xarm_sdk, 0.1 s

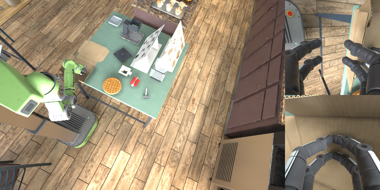R 462 -7 779, 39 0 -92, -92 -1 -39, 0, tips 18 -4 145, 18 5 145, -18 5 146, -18 -5 146. L 240 74 841, 42 1 -91, 91 1 42, 40, tips 18 28 147, 18 -28 147, -18 -28 147, -18 28 147. Base. Camera -22 -723 2064, 38 7 -92, 43 -89 11
right.set_servo_cartesian([461.9, -6.6, 779.0, -156.9, -0.1, -89.3])
right.set_gripper_position(0)
right.move_thumb(18.4, -4.4, 145.5)
right.move_index(18.4, 5.0, 145.2)
right.move_middle(-18.4, 4.8, 145.7)
right.move_ring(-18.4, -4.6, 145.7)
left.set_servo_cartesian([239.6, 73.6, 840.7, 155.1, -0.2, 91.0])
left.set_gripper_position(269)
left.move_thumb(18.5, 28.2, 146.6)
left.move_index(18.4, -27.6, 146.8)
left.move_middle(-18.4, -27.8, 146.6)
left.move_ring(-18.4, 27.8, 146.6)
base.move(0.0, 0.0, 0.0)

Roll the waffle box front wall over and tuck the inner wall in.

right.set_servo_cartesian([462.4, -6.2, 776.0, -156.9, -0.1, -89.3])
right.set_gripper_position(3)
right.move_thumb(18.4, 19.0, 130.8)
right.move_index(18.4, -28.9, 121.7)
right.move_middle(-18.4, -30.1, 121.4)
right.move_ring(-18.4, 30.2, 121.4)
left.set_servo_cartesian([239.7, 73.5, 840.6, 155.1, -0.2, 91.0])
left.set_gripper_position(271)
left.move_index(18.4, -28.0, 146.9)
left.move_middle(-18.4, -28.2, 147.0)
left.move_ring(-18.4, 28.1, 147.0)
base.move(0.0, 0.1, 0.0)
